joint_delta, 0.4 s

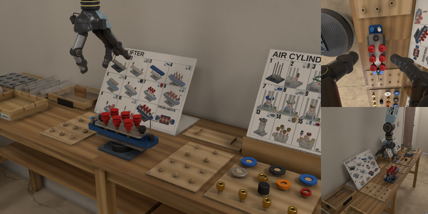R joints -12 52 -2 116 6 12 15, 606 98 1073, 0 0 -100, 98 -18 0, 64, tips 0 -44 176, 30 125 157, 0 43 178, -30 121 161. Torso joints 881. Base. Camera -279 -722 1381, 79 50 -36, 53 -85 -1

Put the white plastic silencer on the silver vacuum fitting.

R500500500499500501500516t500491500i500499501m500508500r500504496 B500500500
